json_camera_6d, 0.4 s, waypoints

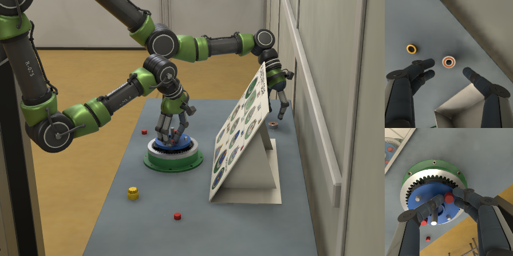R -61 35 1869, -9 93 35, -68 20 -70, 16, tips 0 -17 144, 12 16 146, -12 17 146. L 273 -54 2124, 2 92 40, 54 32 -78, 51, tips 0 35 145, 12 -34 146, -12 -33 147. Base. Camera 852, -2 -92 -39
{"right": {"position": [-0.061, 0.035, 1.869], "rotation": [0.725, 0.298, -0.621, -0.683, 0.196, -0.703], "gripper": 0.016, "thumb": [0.000, -0.017, 0.144], "index": [0.012, 0.016, 0.146], "middle": [-0.012, 0.017, 0.146]}, "left": {"position": [0.273, -0.054, 2.124], "rotation": [0.842, -0.231, 0.488, 0.540, 0.323, -0.777], "gripper": 0.051, "thumb": [0.000, 0.035, 0.145], "index": [0.012, -0.034, 0.146], "middle": [-0.012, -0.033, 0.147]}, "base": [0.000, 0.000, 0.000]}

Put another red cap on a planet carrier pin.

{"right": {"position": [-0.061, 0.021, 1.863], "rotation": [0.725, 0.292, -0.624, -0.685, 0.210, -0.698], "gripper": 0.017, "thumb": [0.000, -0.018, 0.145], "index": [0.012, 0.015, 0.146], "middle": [-0.012, 0.015, 0.146]}, "left": {"position": [0.273, -0.053, 2.124], "rotation": [0.842, -0.224, 0.492, 0.540, 0.323, -0.777], "gripper": 0.052, "thumb": [0.000, 0.034, 0.145], "index": [0.012, -0.033, 0.147], "middle": [-0.012, -0.033, 0.147]}, "base": [0.000, 0.000, 0.000]}
